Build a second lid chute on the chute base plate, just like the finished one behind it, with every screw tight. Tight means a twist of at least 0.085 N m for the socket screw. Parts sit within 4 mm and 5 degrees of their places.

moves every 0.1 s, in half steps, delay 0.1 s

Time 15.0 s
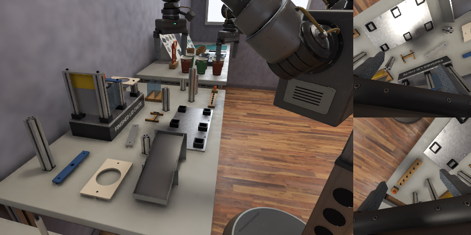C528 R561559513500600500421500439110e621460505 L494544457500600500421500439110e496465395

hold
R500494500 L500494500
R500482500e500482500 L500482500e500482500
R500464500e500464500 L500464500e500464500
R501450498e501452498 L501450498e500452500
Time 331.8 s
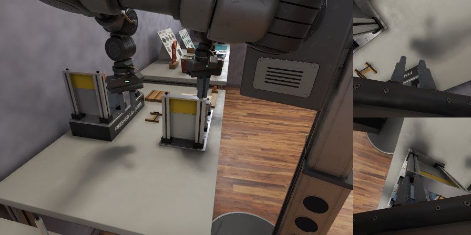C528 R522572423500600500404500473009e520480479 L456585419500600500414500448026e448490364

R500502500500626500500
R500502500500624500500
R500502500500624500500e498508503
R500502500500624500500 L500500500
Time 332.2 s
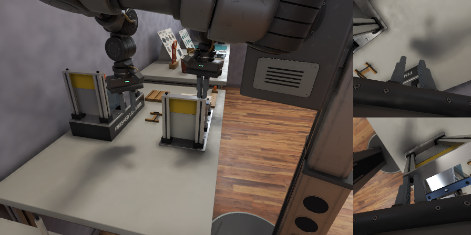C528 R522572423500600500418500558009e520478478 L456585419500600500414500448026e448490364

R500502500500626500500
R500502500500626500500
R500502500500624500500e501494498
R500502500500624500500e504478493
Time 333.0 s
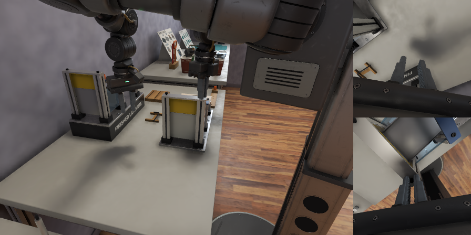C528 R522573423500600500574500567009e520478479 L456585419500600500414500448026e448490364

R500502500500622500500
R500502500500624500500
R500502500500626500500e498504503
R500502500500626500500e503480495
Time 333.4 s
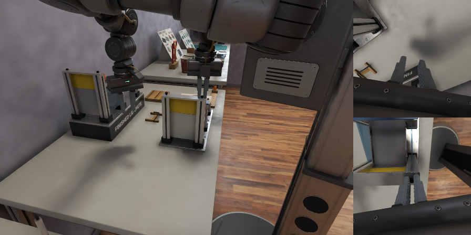C528 R522573423500600500599500486009e520480479 L456584419500600500414500448026e448490364

R502500501500624500500
R502500501500614500500e501496503
R500500500498576499500
hold
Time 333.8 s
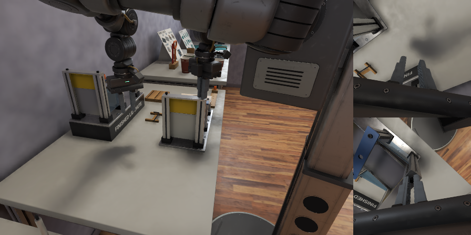C528 R522573423500600500556500417009e520478478 L456584419500600500414500448026e448490364

hold
R500500500500500500500
R500500500500492500511
R500500500500452500500
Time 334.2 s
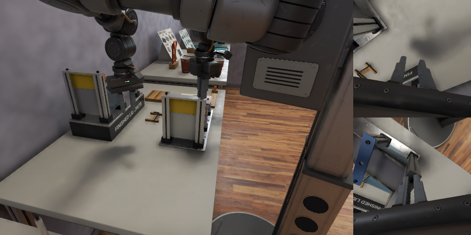C528 R522573423500600500551500414009e520478479 L456585419500600500414500448026e448490364

R500500500500406500500
R500500500500382500500e503486492
R500500500500376500500
R500500500502376501500
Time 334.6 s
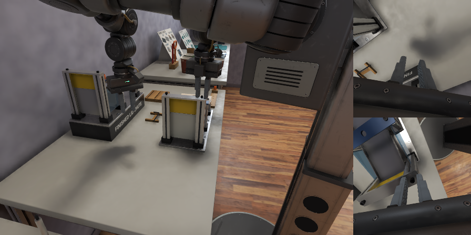C528 R522573423500600500593500463020e520477478 L456585419500600500414500448026e448490364

R500498500500376500500
R500498500500376500500e503488495
R500500500500378500500
R502500501500376500500
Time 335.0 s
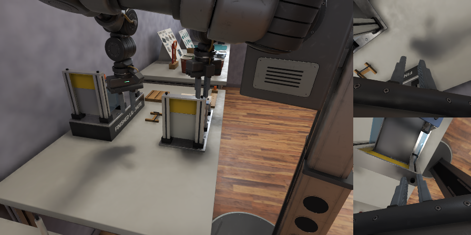C528 R522573423500600500587500549020e521475477 L456585419500600500414500448026e448490364

R500500500500376500500
R500500500500376500500e503486495
R500500500500376500500
R500500500500376500500
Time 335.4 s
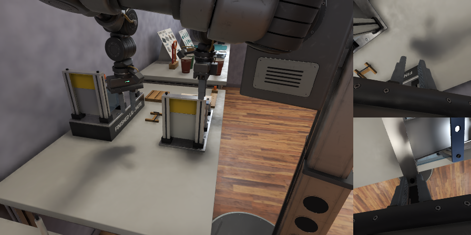C528 R522573423500600500517500599020e521473476 L456585419500600500414500448026e448490364

R502500501500376500500
R502500501500378500500e504488498
R500500500500378500500
R500500500500376500500
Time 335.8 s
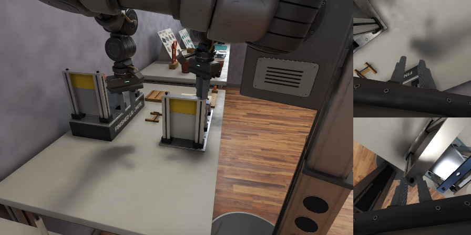C528 R522573423500600500435500576020e522471475 L456585419500600500414500448026e448490364

R500498500500376500500e503488495
R500500500500376500500
R501500498500376500500
R500500500500376500500
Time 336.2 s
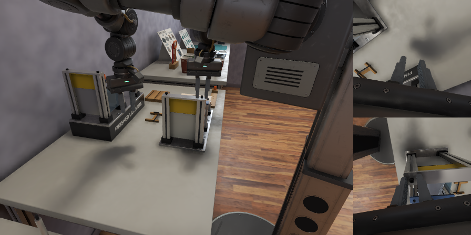C528 R522573423500600500400500497020e522469474 L456585419500600500414500448026e448490364

R500498500501376498500e505484496
R502500501501376498500
R500500500500376500500
R500500500498376499500
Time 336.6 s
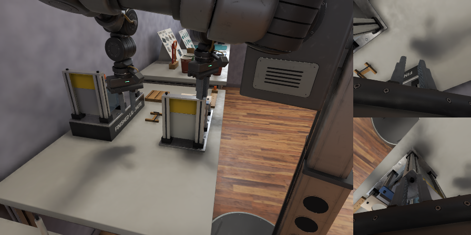C528 R522573423500600501439500421020e523467473 L456585419500600500414500448026e448490364

R500500500500386500480e504488493
R500500500500426500500
R500500500500470500500
hold
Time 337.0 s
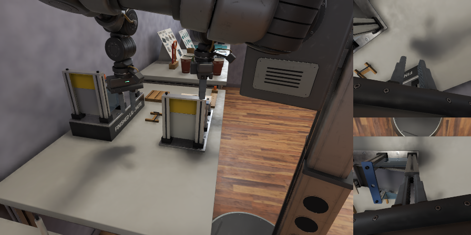C528 R522573423500600500500500400009e524465472 L456585419500600500414500448026e448490364

R500498500500510500500
R500498500500550500500
R500498500500594500500
R502500501500620500500
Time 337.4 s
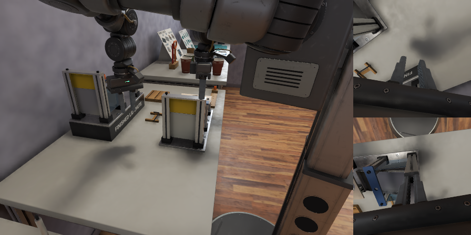C528 R522573423500600500478500402009e523466472 L456585419500600500414500448026e448490364

R502500501500624500500e498506503
R500498500500624500500
R501498498500624500500
R501498498500626500500
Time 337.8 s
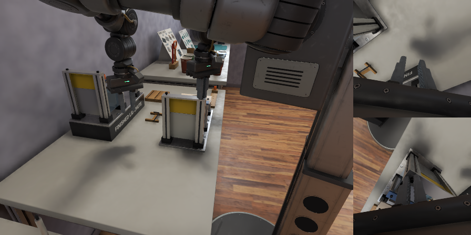C528 R522573423500600500411500455009e523467473 L456585419500600500414500448026e448490364

R500500500500624500500
R500500500500622500500e499504502
R500498500502624501500
R500498500502626501500
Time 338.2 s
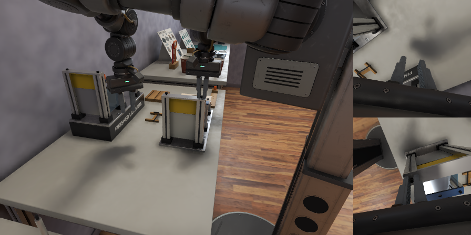C528 R522573423501600500409501541009e522470475 L456585419500600500414500448026e448490364

R500498500500626500500
R500500500500624500500
R500500500502624501500e497506501
R500498500502626501500
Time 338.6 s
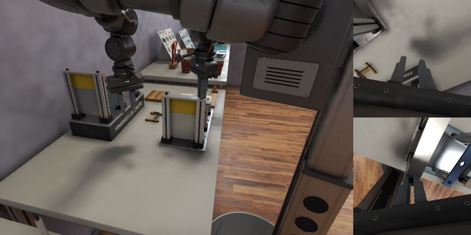C528 R522573423501600500474500597009e521472476 L456585419500600500414500448026e448490364

R500498500502624501500
R502498501500622500500e500506504
R502500501499622502500
R500498500499624502500
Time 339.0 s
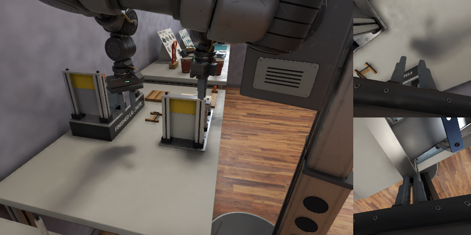C528 R522573423500600500559500581009e521474476 L456585419500600500414500448026e448490364

R500498500500626500500
R500498500500624500500e499506502
R501500498500624500500
R501498498500624500500
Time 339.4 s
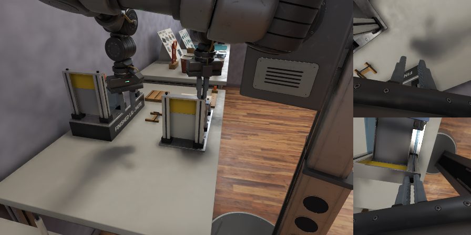C528 R522573423500600500600500505009e521476477 L456585419500600500414500448026e448490364

R500498500500624500500
R502498501500624500500e500504504
R502500501500616500500
R500500500500576500500
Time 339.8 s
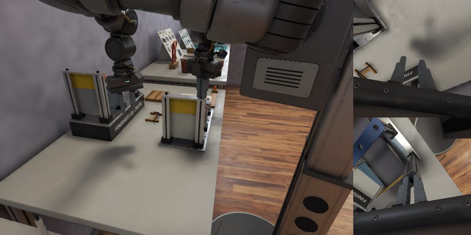C528 R522573423500600500567500426009e520478478 L456585419500600500414500448026e448490364

R500498500500530500500
hold
hold
R500500500500450500511
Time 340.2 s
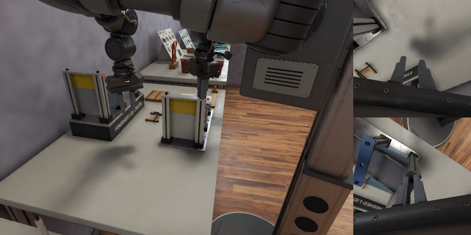C528 R522573423500600500548500413009e520478478 L456585419500600500414500448026e448490364

R500500500500400500500
R501500498500378500500e502486494
R503500499500376500500
R502500501500376500500
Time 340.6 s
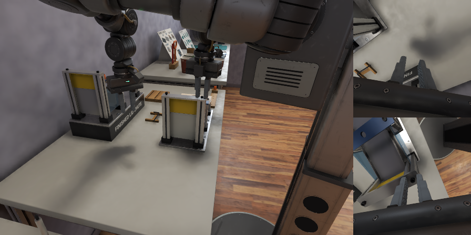C528 R522573423500600500592500461020e520477478 L456584419500600500414500448026e448490364

R500500500500374500500
R499500502500376500500e503488495
R500500500500376500500
R500500500500376500500
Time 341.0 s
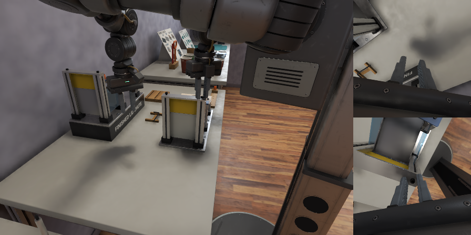C528 R522573423500600500588500547020e521475477 L456585419500600500414500448026e448490364

R500500500500376500500
R500500500500376500500e503486495
R502498501500376500500
R502498501500376500500
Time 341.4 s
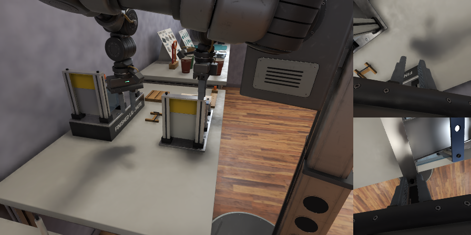C528 R522573423500600500519500598020e521473476 L456585419500600500414500448026e448490364

R500500500500376500500
R500500500500376500500e503490495
R500500500500376500500
R500500500500376500500
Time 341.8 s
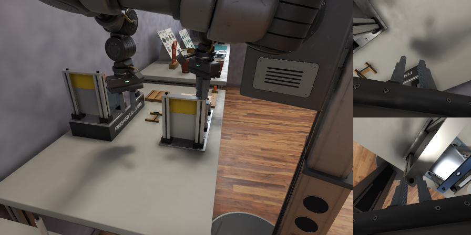C528 R522573423500600501435499576020e522471475 L456585419500600500414500448026e448490364

R501500498498376499500e503488495
R501500498498376499500
R500500500500376500500
R500500500500376500500
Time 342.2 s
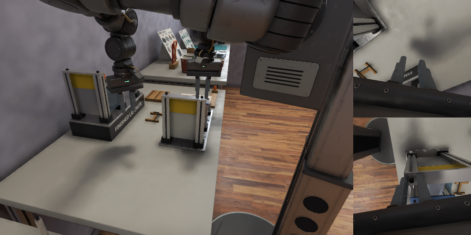C528 R522573423500600500400500498020e522469474 L456585419500600500414500448026e448490364

R500498500500374500500
R502498501500376500500e504488493
R502500501500376500500
R500500500500376500500
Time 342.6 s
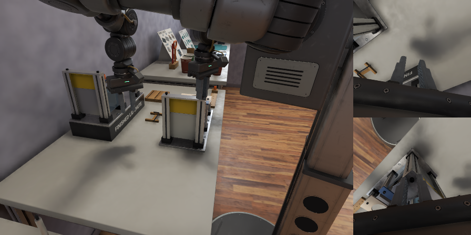C528 R522573423500600500439500421020e523467473 L456585419500600500414500448026e448490364

R500500500500384500480
R500500500500424500500e504490493
hold
hold
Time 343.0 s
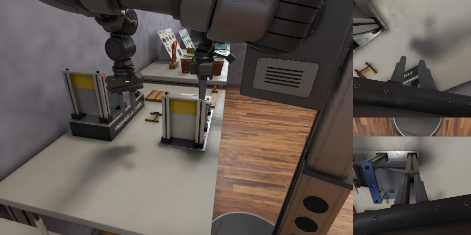C528 R522573423500600500501500400009e523466472 L456585419500600500414500448026e448490364

R500498500500508500500
R500498500500550500500
R500500500500596500500
R500500500500620500500
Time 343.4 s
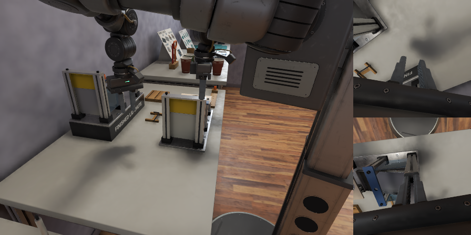C528 R522573423500600500478500402009e523466472 L456585419500600500414500448026e448490364

R500498500500624500500
R500498500500624500500e498506506
R500500500500624500500
R500500500500624500500
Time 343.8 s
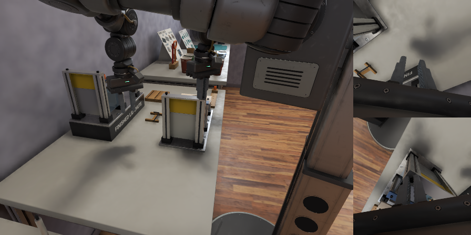C528 R522573423500600500411500455009e523468473 L456585419500600500414500448026e448490364

R500498500499624502500e498506506
R500498500501622503500
R502498501502624501500
R503500499500624500500
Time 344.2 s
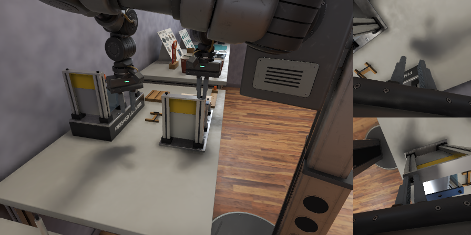C528 R522573423500600500409500541009e522470474 L456585419500600500414500448026e448490364

R500500500500626500500e498508506
R500498500500624500500
R500498500500624500500
R500498500500624500500
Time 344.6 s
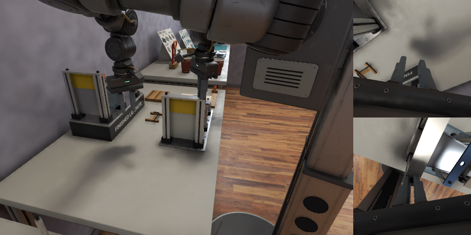C528 R522573423500600500474500597009e522472476 L456585419500600500414500448026e448490364

R500500500500624500500e498506503
R500500500500624500500
R500498500502624501500
R500498500502624501500
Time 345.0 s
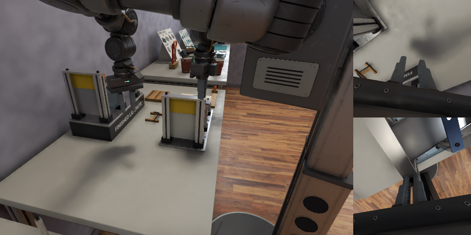C528 R522573423500600500559500581009e521474477 L456585419500600500414500448026e448490364

R500498500500624500500e499506502
R502500501499624502500
R502500501500624500500
R500498500500624500500
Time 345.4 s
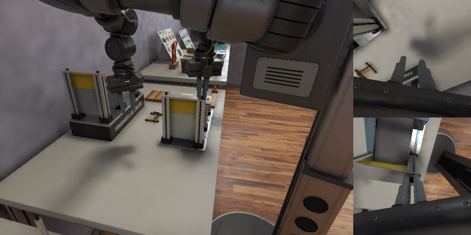C528 R522573423500600500600500505009e520476477 L456585419500600500414500448026e448490364

R500498500500624500500e500504500
R500500500500624500500
R500500500500618500500
R500498500500576500500
